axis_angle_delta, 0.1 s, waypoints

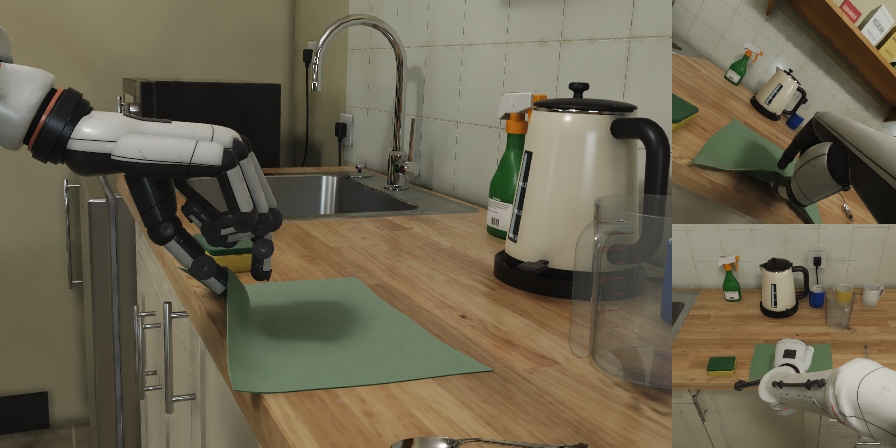R 598 203 968, 41 -5 -91, 91 -9 42, 2, tips 22 51 177, 23 86 178, 9 62 106, -14 57 94, -30 55 85. Camera 438 -448 1156, 36 91 -21, 93 -36 3

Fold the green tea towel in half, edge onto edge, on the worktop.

position: 3.0 0.2 2.9; rotation: 0.08 0.98 0.17 10.5; gripper: 0.0; thumb: 0.0 0.8 0.0; index: 0.0 -0.8 0.0; middle: 0.0 0.0 0.0; ring: 0.0 0.0 0.0; little: 0.0 0.0 0.0
